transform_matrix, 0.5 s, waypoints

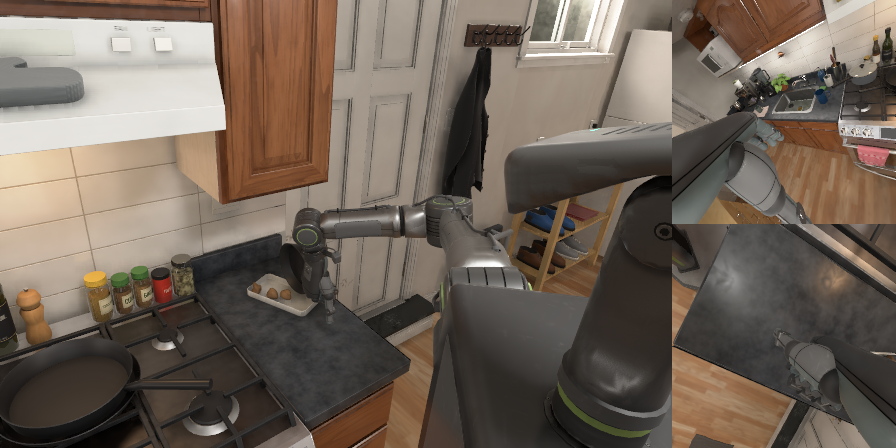R 293 -757 994, -63 -50 -59, 49 33 -80, 0, tips 76 114 94, 24 50 77, 6 48 78, -12 45 70, -31 50 83. L 442 404 1522, 0 0 -100, -100 0 0, 114, tips 18 13 147, 25 -124 148, 5 -124 149, -15 -125 145, -33 -123 122. Camera 224 252 1700, 9 -89 -44, -99 -13 6
right matrix: -0.599 0.491 -0.633 0.293 0.800 0.334 -0.498 -0.757 -0.033 -0.805 -0.593 0.994; gripper: 0.000; thumb: 0.076 0.114 0.094; index: 0.024 0.050 0.077; middle: 0.006 0.048 0.078; ring: -0.012 0.045 0.070; little: -0.031 0.050 0.083
left matrix: -0.001 -1.000 -0.002 0.442 -1.000 0.001 0.001 0.404 -0.001 0.002 -1.000 1.522; gripper: 0.114; thumb: 0.018 0.013 0.147; index: 0.025 -0.124 0.148; middle: 0.005 -0.124 0.149; ring: -0.015 -0.125 0.145; little: -0.033 -0.123 0.122

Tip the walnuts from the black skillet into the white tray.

right matrix: -0.448 0.635 -0.629 0.302 0.894 0.303 -0.330 -0.716 -0.019 -0.710 -0.704 1.019; index: 0.025 0.051 0.076; middle: 0.006 0.049 0.075; ring: -0.013 0.046 0.070
left matrix: 0.000 -1.000 -0.001 0.442 -1.000 0.000 -0.001 0.404 0.001 0.001 -1.000 1.522
